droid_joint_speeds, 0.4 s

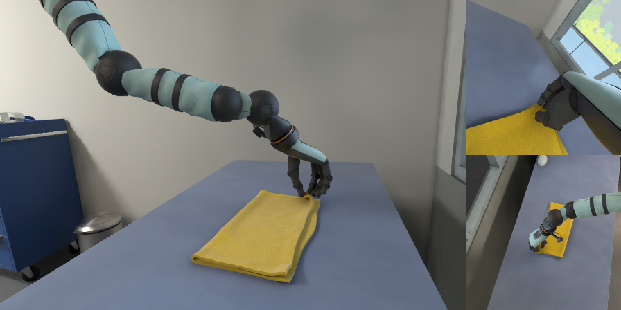R joints -9 25 54 -23 -43 -7, 573 184 773, 0 0 -100, 80 60 0, 12, tips 15 34 124, 22 61 125, 5 61 125, -12 61 122, -31 62 110. Torso joints 353. Base. Camera 642 -439 993, -37 91 -19, 93 37 -7

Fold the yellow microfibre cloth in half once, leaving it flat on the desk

[0.01, -0.03, 0.21, -0.08, -0.17, 0.10, 0.71, 0.001, -0.008, -0.001, 0.000, 0.010, 0.000, 0.000, 0.010, 0.001, -0.001, 0.008, 0.000, 0.000, 0.010, 0.000, 0.000, 0.000, 0.000, 0.000]
